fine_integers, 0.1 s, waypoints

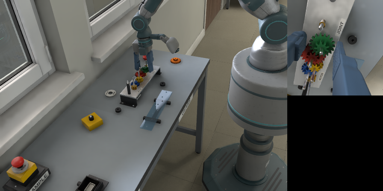R 494 253 93, -9 -3 -100, -93 -35 10, 54. Base. Camera -342 1108 858, 57 -55 -61, -73 -68 -8
49357,25303,9289,25161,-17459,-845,5444,0,0,0

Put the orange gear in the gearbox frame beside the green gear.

49196,25240,9941,25017,-17554,-912,5444,51,96,0
